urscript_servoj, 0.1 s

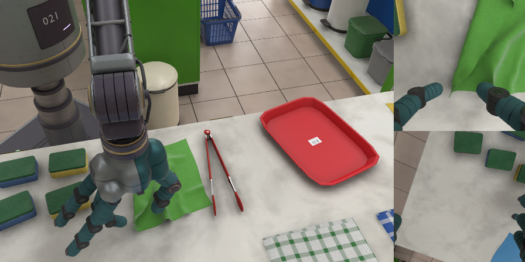R joints 43 26 3 97 -23 46 -96, 522 -663 276, 0 0 -100, 34 94 0, 202, tips 0 -119 232, 37 116 235, 0 116 235, -37 116 235. L joints -26 99 21 31 -43 66 -76, 748 -344 49, -1 -1 -100, 55 83 -2, 59, tips 0 45 232, 37 -164 206, 0 -42 234, -37 -155 214. Torso joints 237. Camera 1102 -657 797, -37 58 -72, 85 53 0
servoj([0.7491, 0.4530, 0.0529, 1.6986, -0.4051, 0.7954, -1.6724]) # right
rq_move(0) # right
set_thumb([0.000, -0.119, 0.232]) # right
set_index([0.037, 0.116, 0.235]) # right
set_middle([0.000, 0.116, 0.235]) # right
set_ring([-0.037, 0.116, 0.235]) # right
servoj([-0.4498, 1.7231, 0.3694, 0.5412, -0.7429, 1.1540, -1.3267]) # left
rq_move(180) # left
set_thumb([0.000, 0.045, 0.232]) # left
set_index([0.037, -0.164, 0.206]) # left
set_middle([0.000, -0.042, 0.234]) # left
set_ring([-0.037, -0.155, 0.214]) # left
set_torso([0.237])

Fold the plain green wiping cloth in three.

servoj([-0.4494, 1.7241, 0.3706, 0.5388, -0.7416, 1.1558, -1.3285]) # left
rq_move(179) # left
set_thumb([0.000, 0.046, 0.232]) # left
set_index([0.037, -0.165, 0.206]) # left
set_middle([0.000, -0.043, 0.235]) # left
set_ring([-0.037, -0.164, 0.207]) # left
